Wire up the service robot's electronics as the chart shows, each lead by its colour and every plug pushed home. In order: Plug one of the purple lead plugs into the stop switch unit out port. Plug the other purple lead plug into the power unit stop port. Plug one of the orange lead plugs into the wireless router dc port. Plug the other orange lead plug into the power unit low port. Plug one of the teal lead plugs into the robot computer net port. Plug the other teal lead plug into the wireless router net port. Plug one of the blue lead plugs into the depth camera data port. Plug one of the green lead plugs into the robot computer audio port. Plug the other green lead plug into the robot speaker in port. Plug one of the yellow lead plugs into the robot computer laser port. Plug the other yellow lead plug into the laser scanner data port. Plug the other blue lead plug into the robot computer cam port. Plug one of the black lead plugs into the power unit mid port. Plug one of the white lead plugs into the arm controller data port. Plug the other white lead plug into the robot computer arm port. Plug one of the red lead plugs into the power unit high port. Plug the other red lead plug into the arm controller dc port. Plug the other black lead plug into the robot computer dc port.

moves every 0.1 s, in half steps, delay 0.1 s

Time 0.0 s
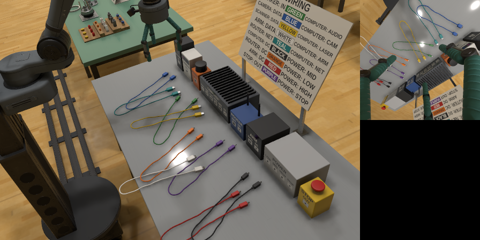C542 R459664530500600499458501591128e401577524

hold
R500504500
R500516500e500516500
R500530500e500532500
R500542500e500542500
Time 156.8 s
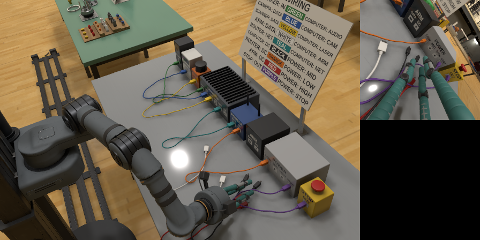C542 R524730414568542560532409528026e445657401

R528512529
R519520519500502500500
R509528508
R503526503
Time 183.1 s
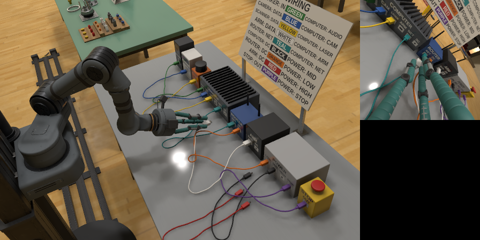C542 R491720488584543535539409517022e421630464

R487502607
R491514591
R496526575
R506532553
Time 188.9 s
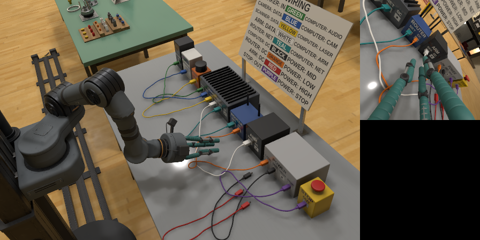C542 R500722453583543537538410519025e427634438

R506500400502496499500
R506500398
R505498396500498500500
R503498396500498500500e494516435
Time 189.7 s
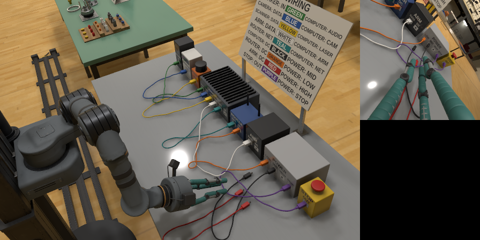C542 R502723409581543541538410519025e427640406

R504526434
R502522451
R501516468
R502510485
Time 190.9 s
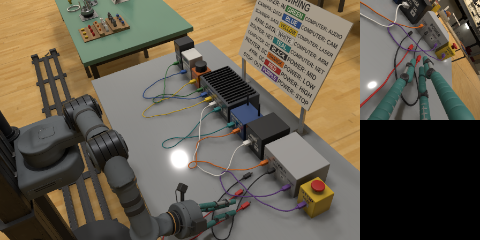C542 R509730397578543546537409522025e432651393

R534518516
R524522509
R518522509
R518516509500500500500
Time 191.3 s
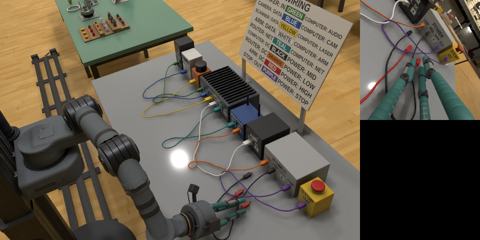C542 R516735400577542548536409523025e438657394

R511508509
R505504503500500500482
R503504501
R504502501
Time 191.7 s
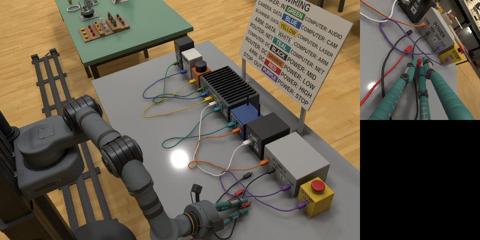C542 R517736401576542549536409523020e439659394

hold
hold
hold
hold
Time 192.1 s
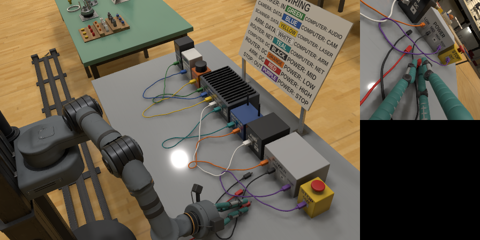C542 R518736401576542549536409523016e440659394

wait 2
R492490494
R484476490
R485456492
R496446499502502499500
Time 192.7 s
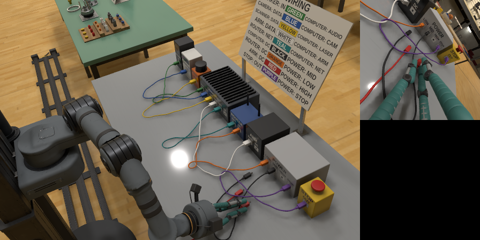C542 R516734400577542548536409523016e438656394

R511452509503502501500
R526466517503504503500
R546482527505506503500e519492534
R559494536508508504500e528504537
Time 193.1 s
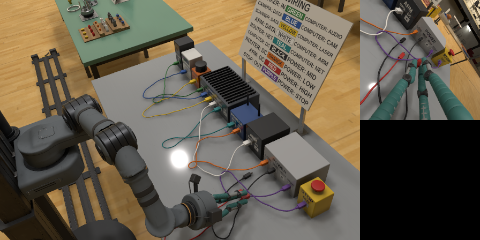C542 R518724401577543547537410521016e438648397

R568500542506510505500e534506542
R564502539506512505500e530504543
R551506534505508503500
R535512525503506501500
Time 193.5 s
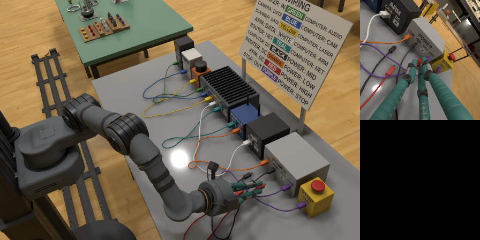C542 R531723409579543544541410514016e445649406

R522520518
R516522516
R517514514
R518506511
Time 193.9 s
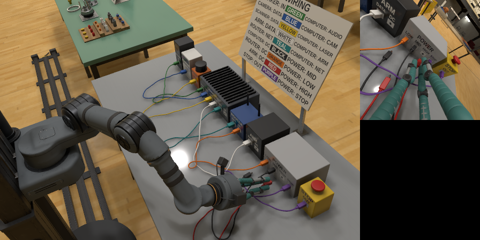C542 R537727414579543543542410512016e448652409

R512500505
hold
hold
R500500500
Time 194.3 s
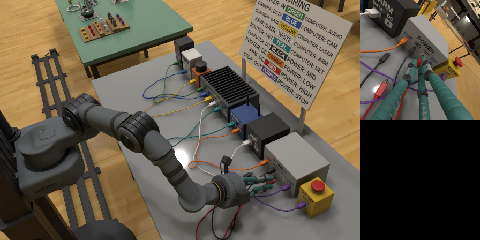C542 R540728416579543543542410512016e450653410

hold
hold
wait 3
R503500501494500495500
R505502503489502491500
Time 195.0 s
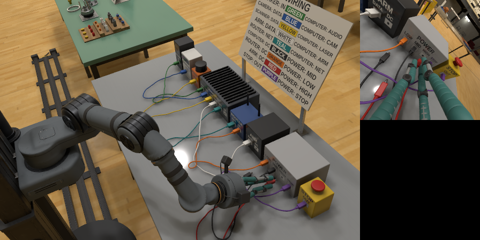C542 R540728416580543543542410512016e450653410

R509502503490502495500
R512500505
R514500506
R517500507
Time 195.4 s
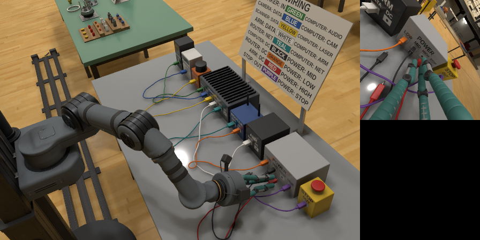C542 R542728416581543540539410517016e450654413

R518500509
R518500509
R517500507
R520500510
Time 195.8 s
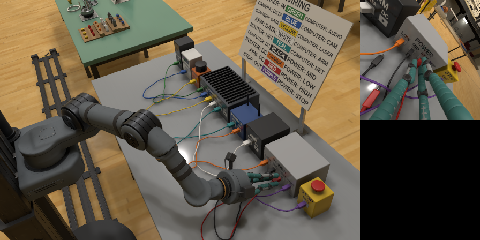C542 R545728418581543540539410517016e452655414

R525500513
R528500516e511516513
hold
R518500511
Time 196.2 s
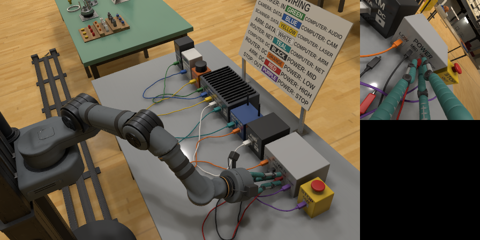C542 R547728418581544540540410517016e453655414

R506500506501500496500
R496500501
R494500500
hold
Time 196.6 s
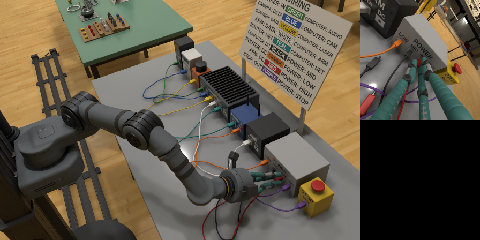C542 R547728418582542539539409517016e452656415

hold
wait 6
R500498500500500500500
hold
hold
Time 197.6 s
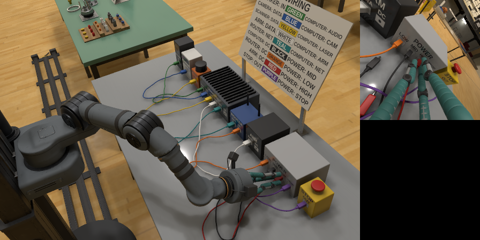C542 R547728418582542539539409517016e452656415

hold
R498500501500500500510
R498500501500500500509
R500500500
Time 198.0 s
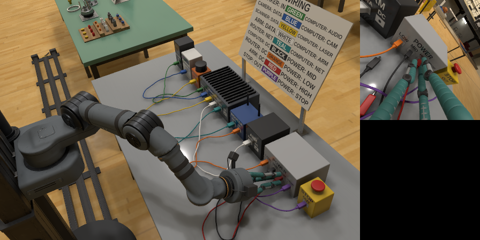C542 R547728419582542539539409517018e452656415

hold
R497496499
R483484493
R467474487
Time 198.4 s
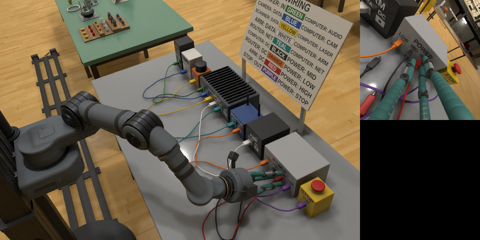C542 R547727418582542539539409517025e452655415

R448476483500498500500
R432486484
R414496479
R400500477500496500500e447480472
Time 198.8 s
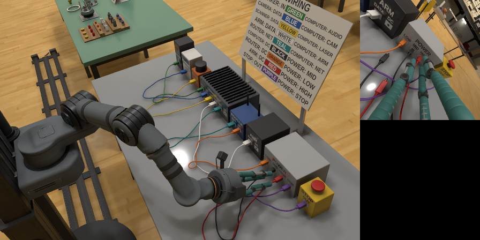C542 R536723415582542539539409517025e446648412

R394506477e441486472
R399516477500496500500
R412526481498496501500
R429530482498496501500
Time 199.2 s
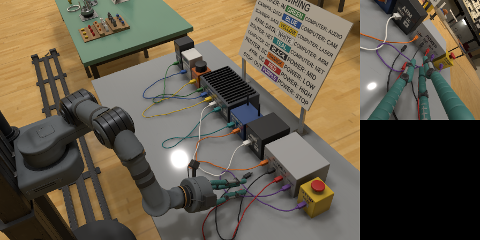C542 R514724410581542540538409518025e434645407

R448528489500496500500
R464522492
R482512497
hold
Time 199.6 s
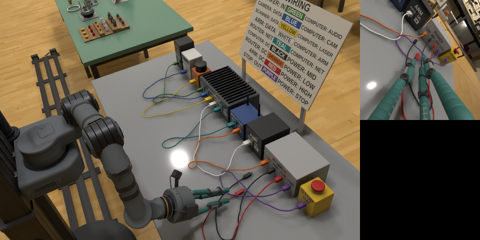C542 R503730407581542541537409519025e428647401

R500500500
hold
hold
R515498508500498500500
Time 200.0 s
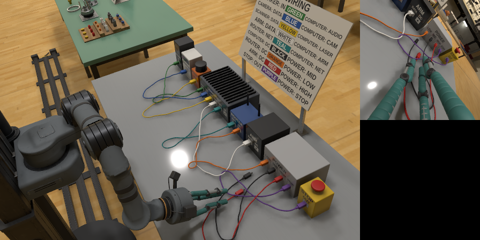C542 R502730407581542542537409519025e428647400

R530494516500496500500
R546490526500494500500e529500525
R551486528500492500500e529500526
R547490529
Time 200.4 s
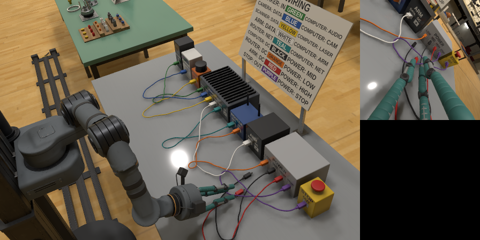C542 R509729411579542545537409521025e432647403

R540498521500498500500
R525512513
R512524505
R503526501
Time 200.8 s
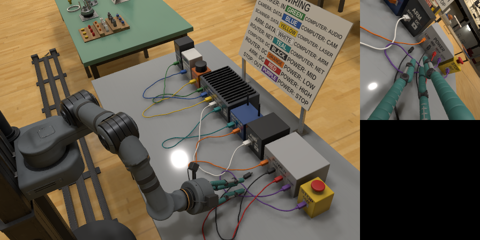C542 R516729415578542546537409522025e437649406

R500524500
R496520499
R494518495
R490516495
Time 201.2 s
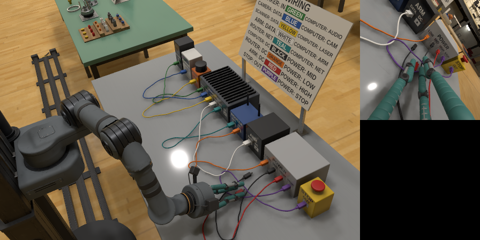C542 R516734415578542546536409521025e439653405

R487514493
hold
R495506497501502502482
hold
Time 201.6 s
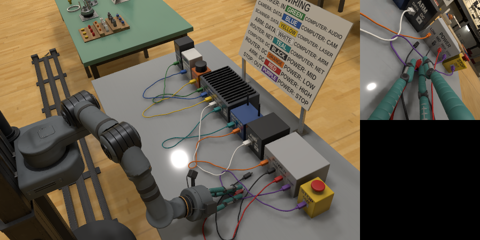C542 R515736414578542546536409522024e438655403

hold
R500502500
hold
hold
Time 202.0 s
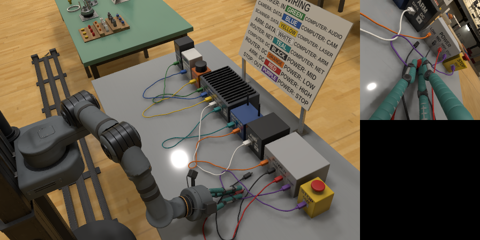C542 R515736414578542546536409521016e438655404

hold
hold
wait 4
R489490493
R480476490
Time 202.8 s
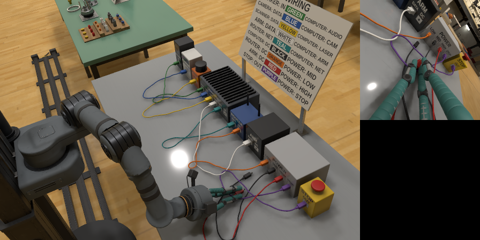C542 R515736414578542546536409521016e438655404

R482454491
R494440500e486454515
R500440508499500503500e488452523
R503452518e491458530
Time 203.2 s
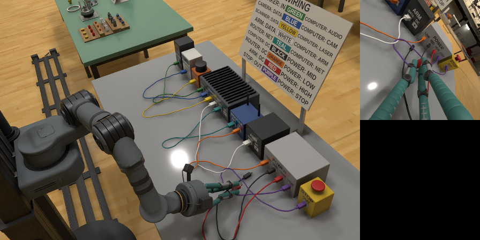C542 R512726413578542545537409521016e435647405

R509472535499502503500
R515488556497504503500
R522496577495506506500
R524500589494506506500
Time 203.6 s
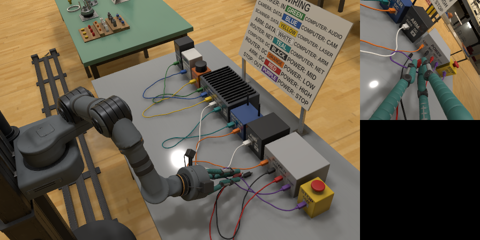C542 R515721422578545543539411522016e434640413

R523502593494506506500
R523508587495506506500
R519518574497506505500
R515530560497504505500
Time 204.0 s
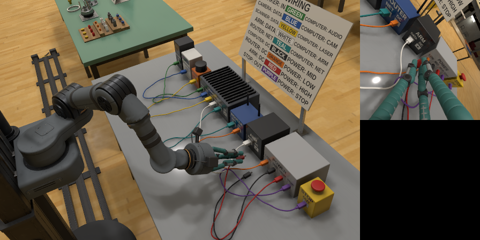C542 R520722441578550538544413524016e436635430

R515532541
R519526528e510526524
R521516519
R521504512
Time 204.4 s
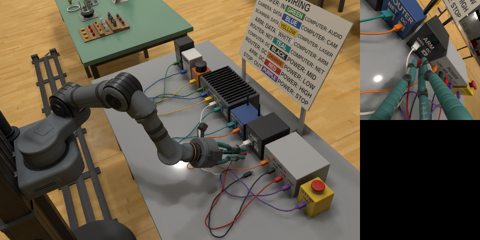C542 R523728450577552536546414524016e439639438

R512498505
R504500501
hold
hold
hold
